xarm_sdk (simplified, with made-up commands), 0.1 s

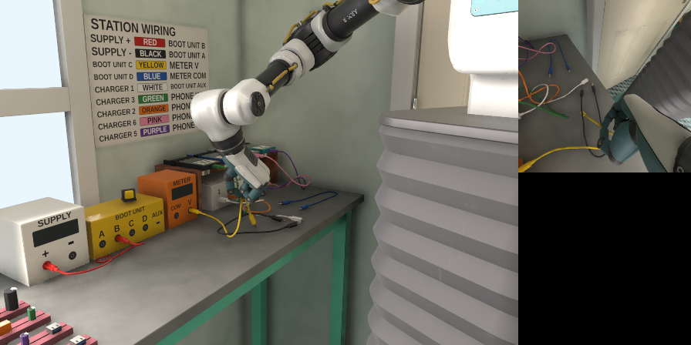R 173 -479 92, 8 -44 -89, -85 44 -29, 0, tips 17 39 107, 19 51 108, 6 45 63, -10 43 56, -22 42 51. Base. Camera 578 319 361, -48 -85 -23, -87 49 0
arm.set_servo_cartesian([172.9, -478.7, 91.6, -161.8, -19.9, -123.8])
arm.set_gripper_position(0)
arm.move_thumb(17.3, 38.7, 107.0)
arm.move_index(19.1, 51.3, 108.2)
arm.move_middle(6.5, 44.8, 63.0)
arm.move_ring(-9.9, 43.1, 55.9)
arm.move_little(-21.8, 41.9, 51.3)
base.move(0.0, 0.0, 0.0)

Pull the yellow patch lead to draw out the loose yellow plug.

arm.set_servo_cartesian([179.9, -478.8, 101.4, -149.5, -22.9, -140.2])
arm.move_thumb(18.2, 44.1, 104.2)
arm.move_index(20.1, 46.1, 105.2)
arm.move_middle(6.4, 44.0, 63.5)
arm.move_ring(-10.3, 42.7, 55.8)
arm.move_little(-21.2, 41.2, 51.5)
base.move(-0.1, 0.0, 0.0)
